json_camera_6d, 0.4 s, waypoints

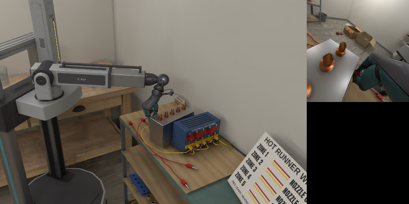R -7 98 1721, 8 92 38, -78 30 -55, 0, tips 16 42 121, 15 66 123, 7 33 70, -7 28 64, -17 31 56. Base. Camera 1884, 1 -88 -48
{"arm": {"position": [-0.007, 0.098, 1.721], "rotation": [0.620, 0.247, -0.745, -0.780, 0.296, -0.551], "gripper": 0.000, "thumb": [0.016, 0.042, 0.121], "index": [0.015, 0.066, 0.123], "middle": [0.007, 0.033, 0.070], "ring": [-0.007, 0.028, 0.064], "little": [-0.017, 0.031, 0.056]}, "base": [0.000, 0.000, 0.000]}

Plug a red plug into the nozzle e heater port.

{"arm": {"position": [-0.008, 0.098, 1.722], "rotation": [0.615, 0.251, -0.747, -0.784, 0.294, -0.547], "gripper": 0.000, "thumb": [0.016, 0.038, 0.120], "index": [0.016, 0.070, 0.123], "middle": [0.007, 0.033, 0.071], "ring": [-0.008, 0.028, 0.064], "little": [-0.016, 0.031, 0.057]}, "base": [0.000, 0.000, 0.000]}
